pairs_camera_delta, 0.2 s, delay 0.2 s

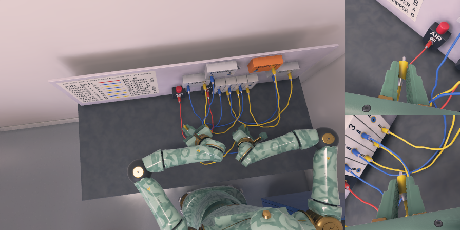R 343 64 1149, 20 -48 85, 78 60 15, 13. L 64 62 1083, -45 -36 82, 78 -61 16, 13. Base. Camera 1305, 0 -23 -97

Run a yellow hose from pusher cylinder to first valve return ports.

R: position x=-4 y=-8 z=+4 rotation rx=+0.5 ry=-0.9 rz=-1.8 grip=-13 | L: position x=+9 y=-8 z=-3 rotation rx=+0.0 ry=+0.4 rz=+1.5 grip=-13 | base forward=+0 left=+0 turn_left=+0.0
